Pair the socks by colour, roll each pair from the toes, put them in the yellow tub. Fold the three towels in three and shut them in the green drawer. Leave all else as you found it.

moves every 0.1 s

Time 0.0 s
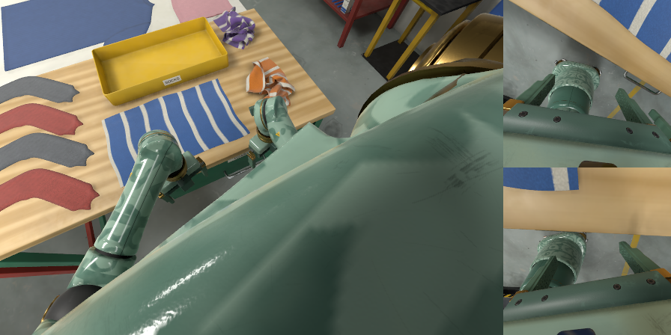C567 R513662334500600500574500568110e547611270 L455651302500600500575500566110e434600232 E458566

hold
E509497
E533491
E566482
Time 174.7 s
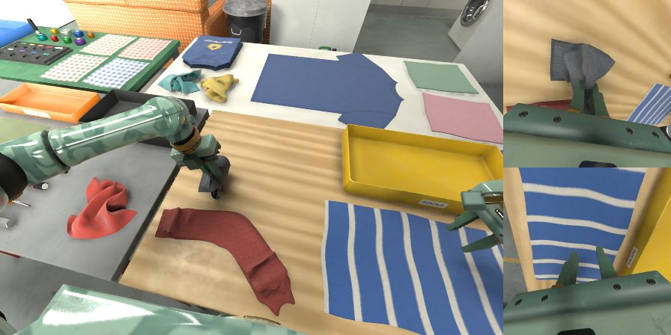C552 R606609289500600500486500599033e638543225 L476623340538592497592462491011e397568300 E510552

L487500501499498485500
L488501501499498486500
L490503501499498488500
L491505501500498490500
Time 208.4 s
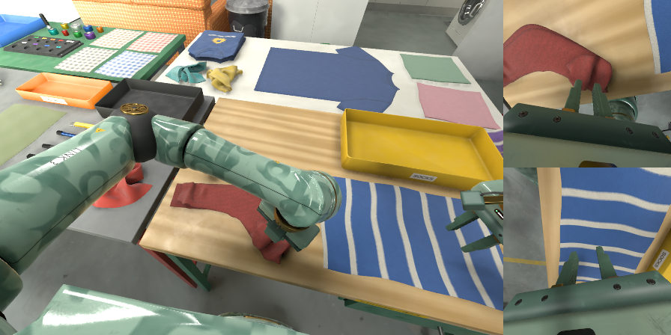C552 R606609289500600500486500599033e638543225 L514622298486598514568520429020e454561316 E510552

hold
hold
hold
L502504495498500498507
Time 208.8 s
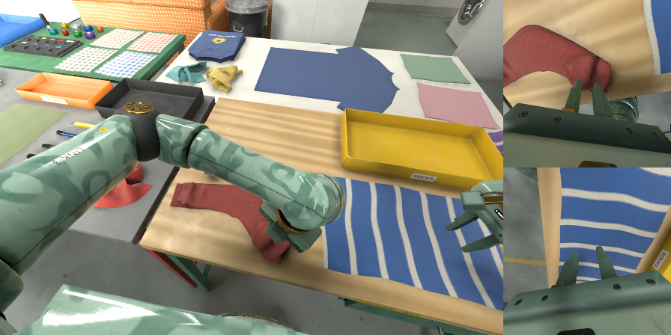C552 R606609289500600500486500599033e638543225 L515623298486598515568520429023e456560316 E510552

L505510491497500497500
L506513489497500497500e499519494
L507514489496500496500
L506514490496500496500
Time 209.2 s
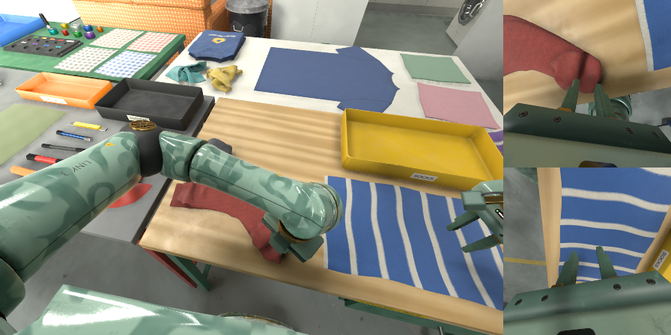C552 R606609289500600500486500599033e638543225 L518628293491599509569513428027e455567314 E510552

L504513492
L502512496499500499500
L501510498
L500508499
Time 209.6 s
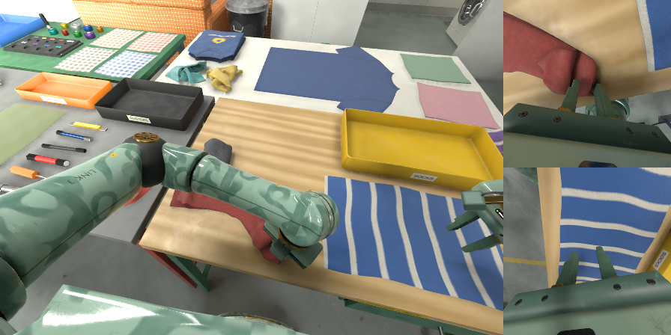C552 R606609289500600500486500599033e638543225 L519633291492599507569511428027e455572312 E510552

L499508500
L499508500
L499508500
L500506500
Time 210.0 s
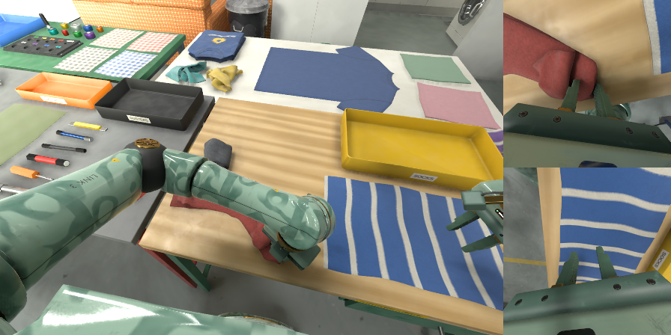C552 R606609289500600500486500599033e638543225 L518637291492599507569511428027e454574311 E510552

L500505500
L499504500
L499503500
hold
hold
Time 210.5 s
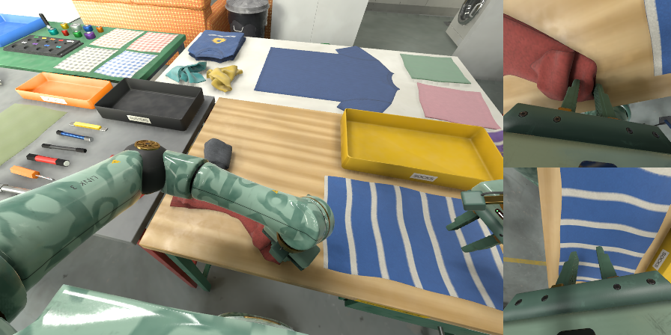C552 R606609289500600500486500599033e638543225 L519638291493599507569510428027e454575310 E510552

L498504501500500500490
L497504502500500500490
L497503502500500500497
hold
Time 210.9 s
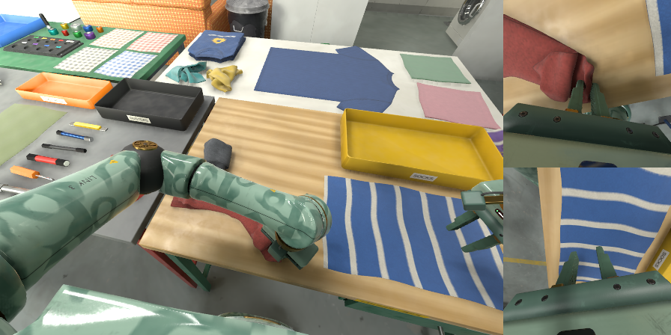C552 R606609289500600500486500599033e638543225 L518638292494600507569509428014e453575310 E510552

hold
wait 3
L498503501501500501493
L497503502501500501493
L497503502500499500495
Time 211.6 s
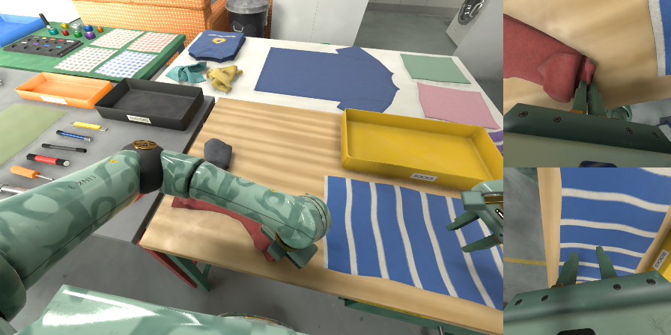C552 R606609289500600500486500599033e638543225 L518638292493599508569510428004e453575311 E510552

hold
hold
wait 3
L498499501499500500500
L498495501498500498500
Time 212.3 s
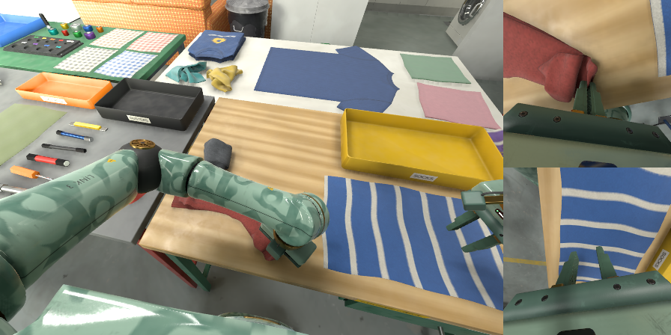C552 R606609289500600500486500599033e637543225 L517637293494600506569509429003e452575311 E510552

L498492502496500496500
L497489503495500495500
L497488503494500495500
L497489504494500494500
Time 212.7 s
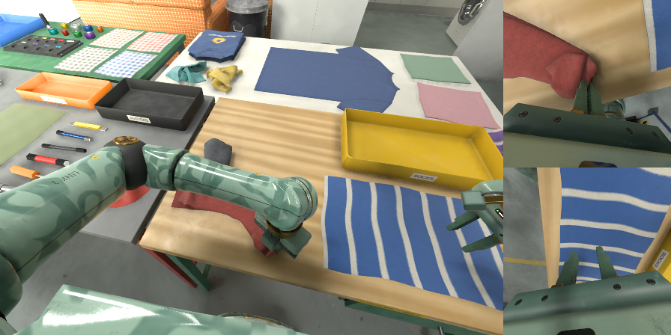C552 R606608289500600500486500599033e638543225 L516633294502600498570498428003e446574312 E510552

L496490505493500493500e478504498
L495490506492500492500e476505496
L494490507492500492500e474504496
L492491508491500491500
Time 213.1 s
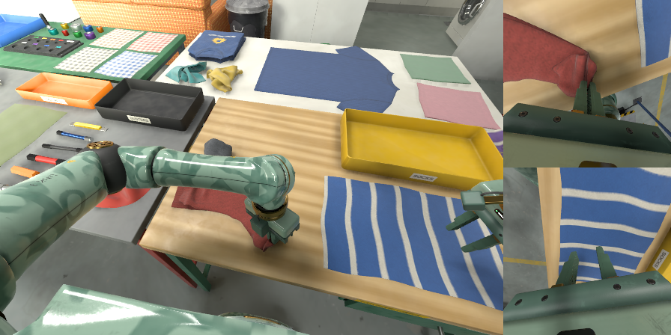C552 R606609289500600500486500599033e638543225 L514629297514598486568480429003e435576311 E510552

L492494508490500490500
L492497509490500490500
L492499509490500490500
L492500509490500490500
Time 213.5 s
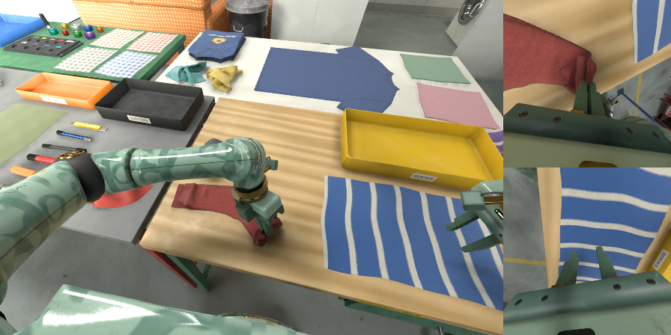C552 R606609289500600500486500599033e638543225 L510627301528591471563460434003e424579307 E510552

L492501509490500490500
L493502509491500491500
L493503507492500492500
L493504506493500493500
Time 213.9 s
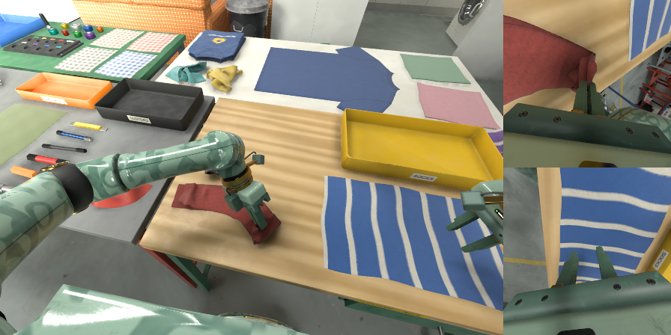C552 R606609289500600500486500599033e638543225 L507628305540582459557443441003e417582303 E510552

L494506506493500493500
L495507506493499494500
L494508506494499495500
L495507505496500495500
